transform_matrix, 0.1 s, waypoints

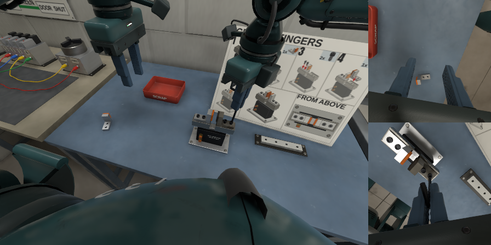R 398 -25 1033, 0 0 -100, 83 -55 0, 5. L 366 231 1085, 0 0 -100, -100 0 0, 42. Base. Head 17 50. Camera 103 22 1279, 62 19 -76, 29 -96 0
right matrix: 0.553 0.833 -0.001 0.398 0.833 -0.553 0.000 -0.025 -0.001 -0.001 -1.000 1.033; gripper: 0.005
left matrix: -0.003 -1.000 -0.004 0.366 -1.000 0.003 0.002 0.231 -0.002 0.004 -1.000 1.085; gripper: 0.042
base: 0.000 0.000 0.000
head: 0.296 0.870

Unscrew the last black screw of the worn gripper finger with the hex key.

right matrix: 0.888 0.461 -0.001 0.398 0.461 -0.888 0.000 -0.025 -0.001 -0.001 -1.000 1.032; gripper: 0.000
head: 0.285 0.864
